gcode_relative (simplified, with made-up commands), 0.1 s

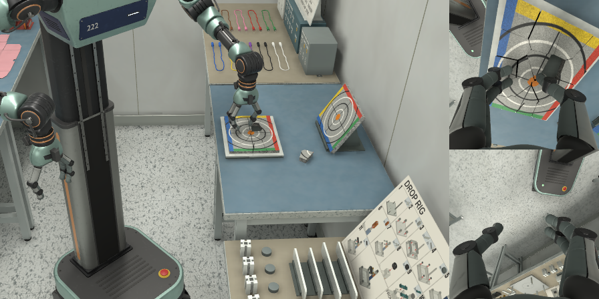R 235 -320 165, 0 2 -100, -19 98 2, 70, tips 0 -44 146, 12 43 147, -12 43 147. L 273 401 55, -2 -2 -100, 41 91 -2, 39, tips 0 29 146, 12 -27 147, -12 -27 147. Base. Camera 1314 -834 1111, -54 60 -59, 72 69 4

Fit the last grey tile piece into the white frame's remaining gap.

T1 G91 G1 X0.0 Y0.0 Z0.0 A0.0 B0.0 C0.0 S70.5
T2 G91 G1 X5.3 Y1.4 Z0.5 A0.1 B0.0 C5.0 S48.4
T2 M100 (thumb) 0.0 7.9 0.0
T2 M100 (index) 0.0 -7.3 0.1
T2 M100 (middle) 0.0 -7.9 0.1
